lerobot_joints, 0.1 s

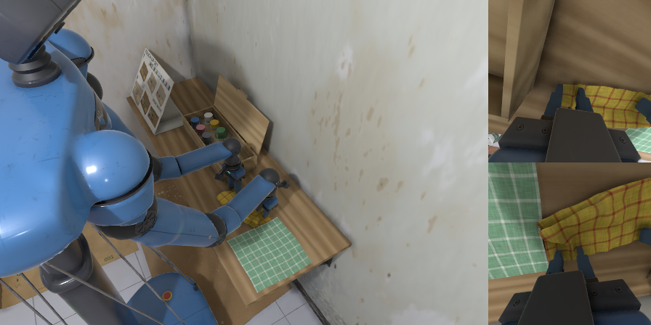R joints -24 26 59 7 -82 -167, 533 5 824, 0 14 -99, -17 98 14, 28. L joints -3 11 80 3 -91 15, 499 173 823, 1 -5 -100, 21 -98 5, 28. Torso joints 756. Base. Camera 78 -659 1900, 35 62 -71, 87 -50 -1
{"right_j1.pos": -23.7, "right_j2.pos": 25.5, "right_j3.pos": 58.9, "right_j4.pos": 6.9, "right_j5.pos": -81.9, "right_j6.pos": -166.8, "right_grip.pos": 30, "left_j1.pos": -2.9, "left_j2.pos": 11.1, "left_j3.pos": 79.8, "left_j4.pos": 3.3, "left_j5.pos": -90.8, "left_j6.pos": 15.0, "left_grip.pos": 30, "t1.pos": 756.2, "forward.pos": 0.0, "left.pos": 0.0, "turn_left.pos": 0.0}

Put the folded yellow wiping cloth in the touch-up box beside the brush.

{"right_j1.pos": -23.2, "right_j2.pos": 24.3, "right_j3.pos": 65.1, "right_j4.pos": 7.1, "right_j5.pos": -86.8, "right_j6.pos": -166.2, "right_grip.pos": 30, "left_j1.pos": -3.6, "left_j2.pos": 10.6, "left_j3.pos": 84.6, "left_j4.pos": 3.2, "left_j5.pos": -94.9, "left_j6.pos": 15.9, "left_grip.pos": 30, "t1.pos": 756.2, "forward.pos": 0.1, "left.pos": 0.0, "turn_left.pos": 0.0}
